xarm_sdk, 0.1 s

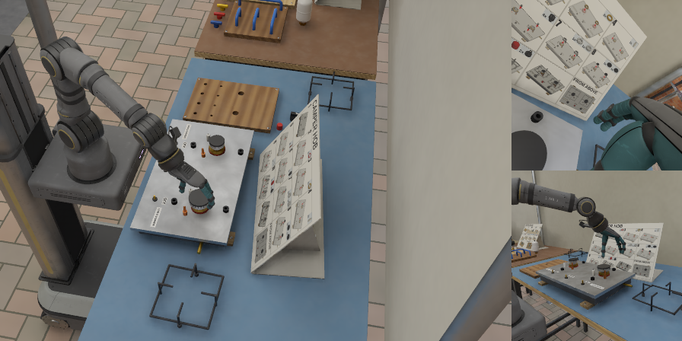R 451 -198 149, 3 -2 -100, 93 -36 3, 76, tips 12 -5 105, 20 84 106, 6 83 105. Base. Camera 713 -1008 1229, -9 65 -76, 98 17 3
arm.set_servo_cartesian([451.4, -198.1, 149.4, 178.1, 0.7, 69.1])
arm.set_gripper_position(800)
arm.move_thumb(12.5, -5.0, 104.5)
arm.move_index(19.7, 83.6, 105.6)
arm.move_middle(5.6, 83.3, 105.3)
base.move(0.0, 0.0, 0.0)

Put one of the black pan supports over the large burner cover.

arm.set_servo_cartesian([455.7, -220.2, 148.6, 177.6, 0.9, 59.3])
arm.set_gripper_position(822)
arm.move_thumb(12.5, -5.8, 104.5)
arm.move_index(20.3, 85.0, 105.7)
arm.move_middle(5.6, 84.3, 105.2)
